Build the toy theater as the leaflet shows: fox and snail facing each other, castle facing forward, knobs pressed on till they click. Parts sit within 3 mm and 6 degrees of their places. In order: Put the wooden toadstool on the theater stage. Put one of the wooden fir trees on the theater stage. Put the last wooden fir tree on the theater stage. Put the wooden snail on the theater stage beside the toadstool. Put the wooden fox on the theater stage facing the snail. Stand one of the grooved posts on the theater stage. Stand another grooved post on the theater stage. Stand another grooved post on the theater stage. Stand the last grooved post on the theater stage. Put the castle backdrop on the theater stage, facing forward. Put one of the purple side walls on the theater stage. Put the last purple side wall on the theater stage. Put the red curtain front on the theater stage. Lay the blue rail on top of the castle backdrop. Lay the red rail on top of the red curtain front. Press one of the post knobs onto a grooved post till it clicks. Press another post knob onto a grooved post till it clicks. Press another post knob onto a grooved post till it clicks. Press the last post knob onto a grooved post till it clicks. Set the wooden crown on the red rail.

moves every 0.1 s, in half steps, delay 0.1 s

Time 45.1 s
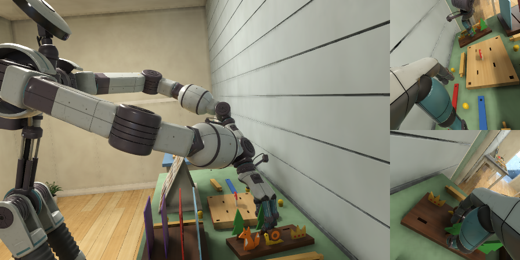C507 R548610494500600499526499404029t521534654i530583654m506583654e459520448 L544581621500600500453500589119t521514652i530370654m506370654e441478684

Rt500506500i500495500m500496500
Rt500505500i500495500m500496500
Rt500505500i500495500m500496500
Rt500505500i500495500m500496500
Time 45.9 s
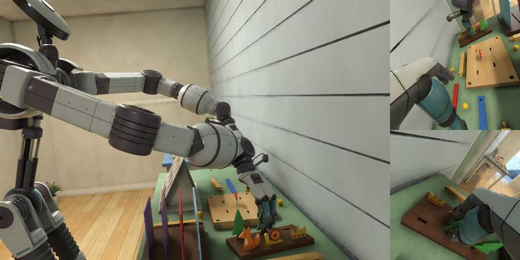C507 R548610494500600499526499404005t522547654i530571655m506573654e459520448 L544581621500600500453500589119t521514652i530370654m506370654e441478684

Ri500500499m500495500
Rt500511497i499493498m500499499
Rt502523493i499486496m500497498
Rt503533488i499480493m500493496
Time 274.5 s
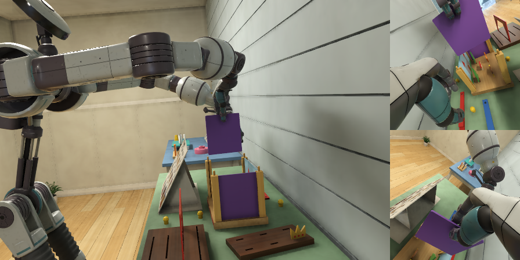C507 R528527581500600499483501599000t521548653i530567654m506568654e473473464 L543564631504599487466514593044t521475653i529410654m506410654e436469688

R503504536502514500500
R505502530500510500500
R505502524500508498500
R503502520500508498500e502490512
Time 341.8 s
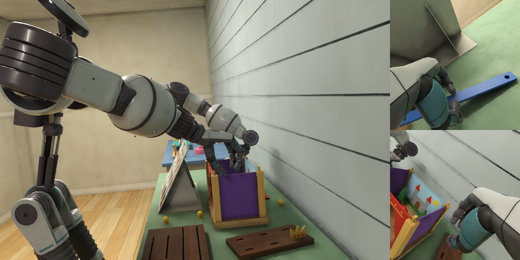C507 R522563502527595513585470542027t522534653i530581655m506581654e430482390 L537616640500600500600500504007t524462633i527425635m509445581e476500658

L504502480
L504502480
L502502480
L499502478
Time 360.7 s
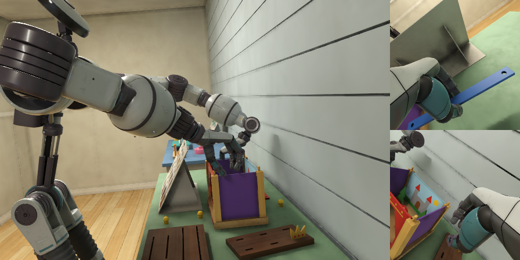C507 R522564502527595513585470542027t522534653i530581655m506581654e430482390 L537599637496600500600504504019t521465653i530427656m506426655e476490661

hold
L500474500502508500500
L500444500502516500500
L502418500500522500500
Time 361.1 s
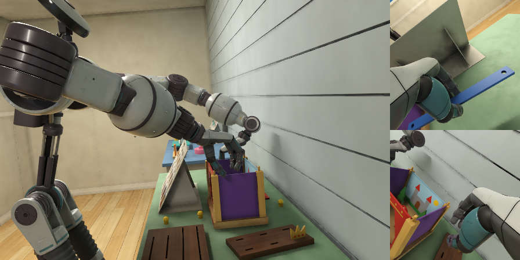C507 R522564502527595513585470542027t522534653i530581655m506581654e430482390 L537596637496600501600504500019t522465654i530427655m506426655e476489661

L502414498500526500500
L504412494500532500500
L504414492502536502500
L504434488502538502500e502448494
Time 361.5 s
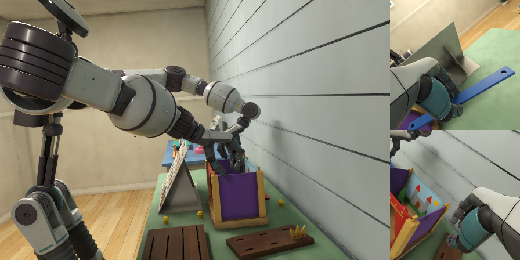C507 R522563502527595513585470542027t522534653i530581655m506581654e430481390 L538578637497600501598504481019t522465654i530427655m506426655e475477664

L504456486500538502500
L506470484500538500500
L506476486500540500500
L504476486502540500500
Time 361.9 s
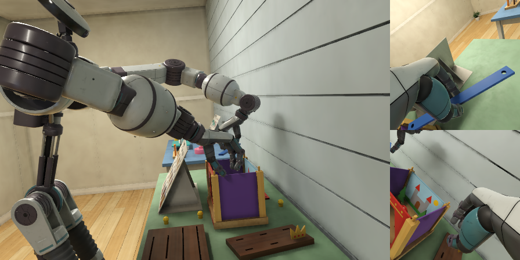C507 R522564502527595513585470542027t522534653i530581655m506581654e430482390 L539569634497600502589504455019t522465654i530427655m506426655e476469663

L504476486502540502500
L504476484500538500500
L504478486500538500500e498468494
L504478486500538500500
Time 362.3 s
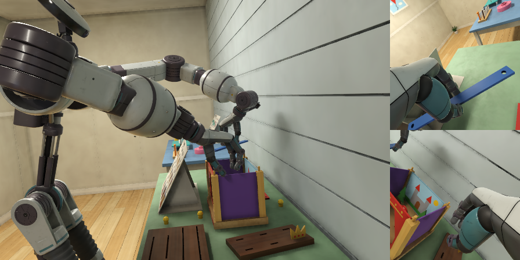C507 R522564502527595513585470542027t522534653i530581655m506581654e430482390 L540565631497600503574504432019t522466654i530427655m506426655e476464662

L506478486500540500500
L504482486500540500500
L502482486500540500500
L504482482500538500500
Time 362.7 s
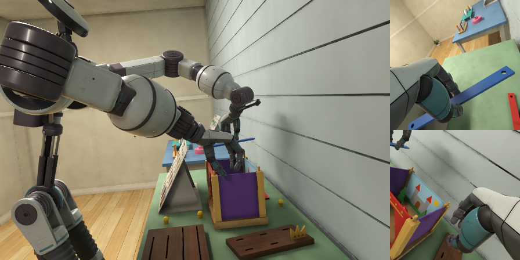C507 R522564502527595513585470542027t522534653i530581655m506581654e430481390 L540561628498600504552505415019t522465654i530427655m506426655e475458661

L504484480500538500500
L503492476500540500500
L505494476500540498500
L503496474500538498500e496478498
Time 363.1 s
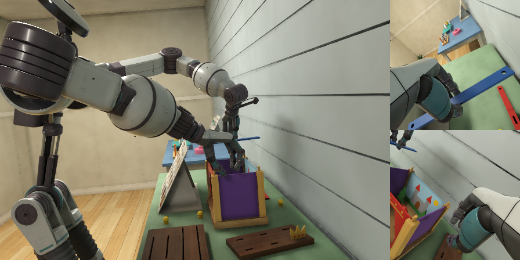C507 R522564502527595513585470542027t522534653i530581655m506581654e430481390 L541558624499600505526505404019t522466654i530427655m506426655e474454661

L503496474500538500500
L503496474500540500500
L503498474500540500500
L505500474498538500500
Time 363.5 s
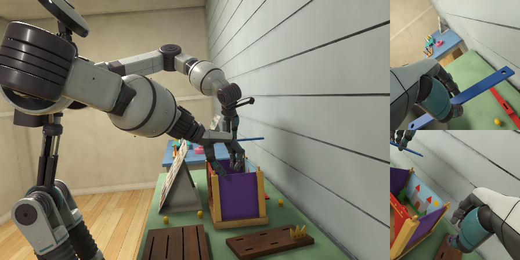C507 R522563502527595513585470542027t522534653i530581655m506581654e430481390 L542557619500600505499505400019t522466654i530427655m506426655e473450661

L505498472498538500500e492502514
L505498472500540500500e491516522
L503500472500540498500t504481495i499514495m500505498
L505500470498540498500
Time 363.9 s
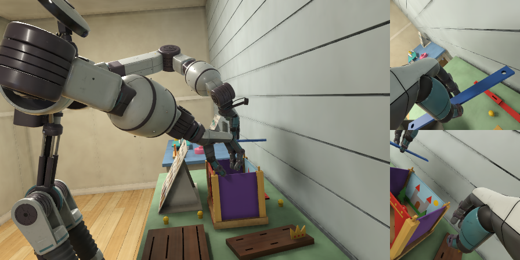C507 R522563502527595513585470542027t522534653i530581655m506581654e430481390 L543557613501600505472505404019t522466654i530427655m506426655e472451663

L505498470498538500500
L505498470500538500500
L505498470500540500500
L505500466498540498500
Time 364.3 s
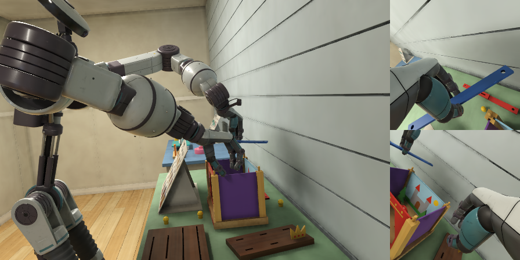C507 R522564502527595513585470542027t522534653i530581655m506581654e430481390 L544557607502600504447505415019t523466654i530427655m506427655e471450665

L505500462498540500500e492512516
L507502456498538500500e494526520
L509502454498538500500
L509504448498540498500
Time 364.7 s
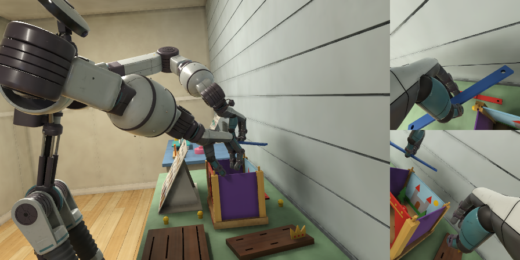C507 R522563502527595513585470542027t522534653i530581655m506581654e430481390 L546557599503600503426504433019t523466654i530427655m506427655e470452667

L513500444498540498500
L511502440498540500500
L511502440498538500500
L511502440498538500500
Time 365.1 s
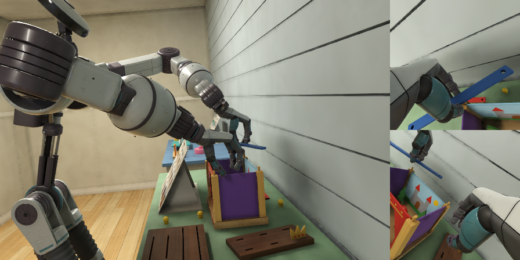C507 R522563502527595513585470542027t522534653i530581655m506581654e430481390 L548558588503600502410504457019t523466654i530427655m506427655e471453666

L513502442498538500500
L511504438498536500500
L508506434498532498500
L508510432498526498500e521504467
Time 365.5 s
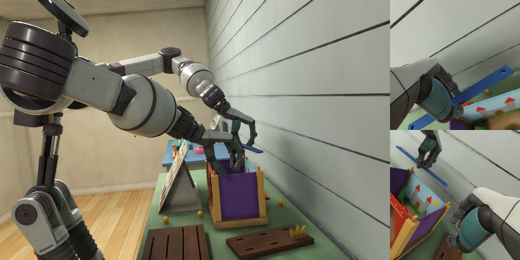C507 R522563502527595513585470542027t522534653i530581655m506581654e430481390 L550558575504600501402504481019t523466654i530427655m506427655e473453663

L512514436498520500500
L511512444498512500500
L509508454500508500500
L503508464500506500500
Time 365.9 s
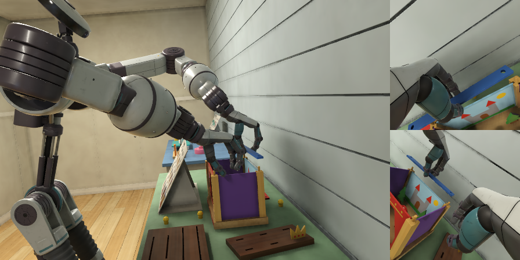C507 R522564502527595513585470542027t522534653i530581655m506581654e430482390 L552560563504600500400504493019t523466654i530427655m506427655e478455656

L501508474498506500500
L500504484
L500502494
hold
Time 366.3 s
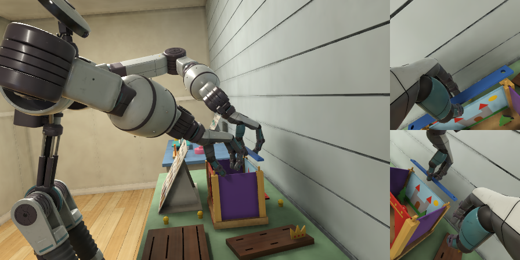C507 R522563502527595513585470542027t522534653i530581655m506581654e430482390 L552562558504600500400504497019t523466654i530427655m506427655e480456652

hold
Lt502481495i499515494m500504498
L500502500
L500506502500500498500
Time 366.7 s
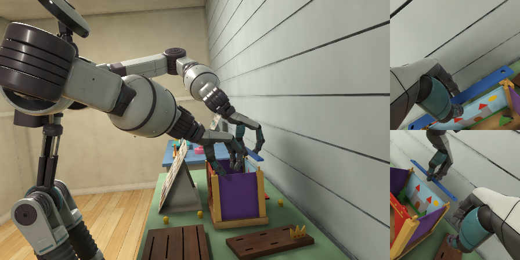C507 R522563502527595513585470542027t522534653i530581655m506581654e430482390 L552562558504600499400504497018t522466654i530427655m506427654e480456652

L500508504500502498500
L498510504500502498500
L498510502500502496500
L498512502500502496500
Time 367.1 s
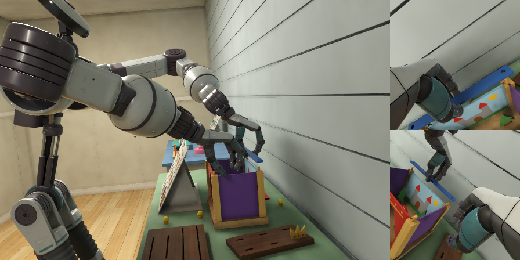C507 R522563502527595513585470542027t522534653i530581655m506581654e430482390 L552564559505600499400505497018t522466654i530427655m506426654e480457652

L500512502
L502510502500502498500
hold
L500504502
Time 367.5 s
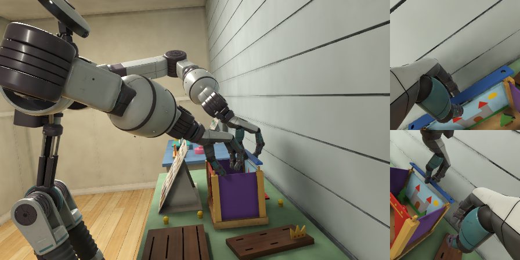C507 R522563502527595513585470542027t522534653i530581655m506581654e430482390 L552566559507600499400507499018t522466654i530427655m506426654e480459653

hold
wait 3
L500500498
hold
L500502498
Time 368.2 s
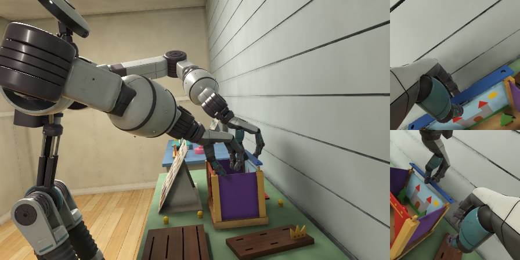C507 R522563502527595513585470542027t522534653i530581655m506581654e430482390 L552566559507600499400507499018t522466654i530427655m506426654e480460653

L500502498
L500504498
L500504498
L500506498
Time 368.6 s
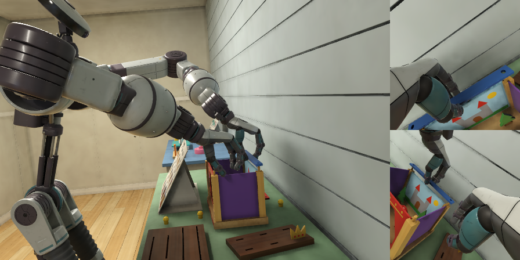C507 R522564502527595513585470542027t522534653i530581655m506581654e430482390 L552567559507600499400507499018t522466654i530427655m506426654e480460653

L500506498
L500506500
L500504500
L500502500
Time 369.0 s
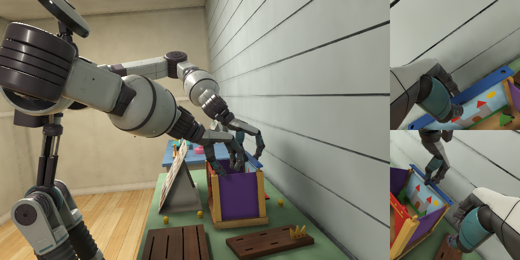C507 R522564502527595513585470542027t522534653i530581655m506581654e430482390 L552568558507600499400507499018t522466654i530427655m506427654e480461652

L500502500
hold
hold
hold
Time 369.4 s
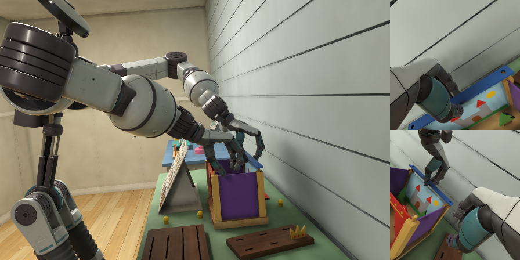C507 R522563502527595513585470542027t522534653i530581655m506581654e430482390 L552568558507600499400507499018t522466654i530427655m506427654e480461652

hold
L500502500
L500506502
L500510502
L500510500
L500508498
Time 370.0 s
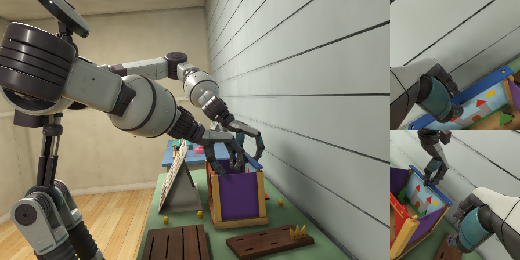C507 R522564502527595513585470542027t522534653i530581655m506581654e430482390 L552569559507600499400507499018t522466654i530427655m506427654e480462652

L500506498
L498506500
L498506500e502498494
L498506502
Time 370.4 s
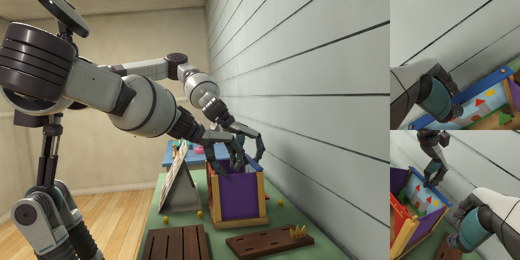C507 R522563502527595513585470542027t522534653i530581655m506581654e430482390 L552571558507600499400507499018t522466654i530427655m506427654e481463652

L500504500
Lt502481495m500503499
L500504500
hold
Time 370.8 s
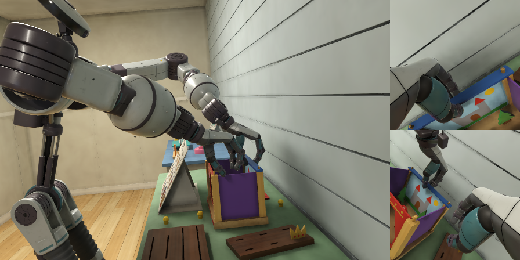C507 R522564502527595513585470542027t522534653i530581655m506581654e430482390 L552572559507600499400507499018t522466654i530427655m506426654e481463652

L500504502
L500500500
hold
hold
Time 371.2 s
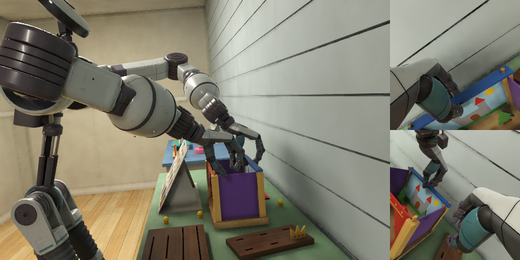C507 R522564502527595513585470542027t522534653i530581655m506581654e430482390 L552572559507600499400507499019t522466654i530427655m506426655e481463652

hold
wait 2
L500500502t501489497i500509497m500502499
Lt500498500i500502500m500501500
Lt500501500i500499500m500499500
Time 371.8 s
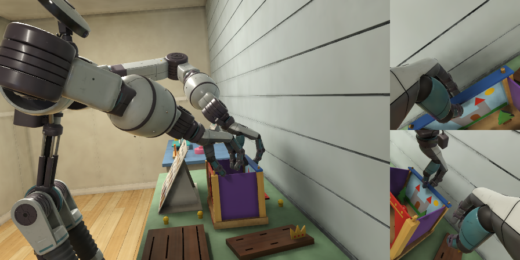C507 R522563502527595513585470542027t522534653i530581655m506581654e430482390 L552572559507600499400507499019t522466654i530427655m506426655e481463652

hold
Lt500500499i500499500m500499500
Lt500501500i500499500m500499500
Lt500504500i500496500m500496500
